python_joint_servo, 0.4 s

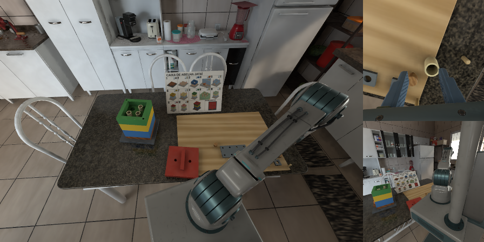R joints 74 58 -1 80 1 43 -83, 220 -585 98, 0 0 -100, 13 -99 0, 44. Torso joints 592. Base. Camera -4 124 838, 60 -21 -77, -33 -95 0
arm.servo_j([1.295, 1.008, -0.015, 1.389, 0.021, 0.749, -1.448])
arm.gripper.move(0.044)
torso.move(0.592)
base.move(0.000, 0.000, 0.000)

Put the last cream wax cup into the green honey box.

arm.servo_j([1.312, 1.073, -0.019, 1.314, 0.019, 0.753, -1.456])
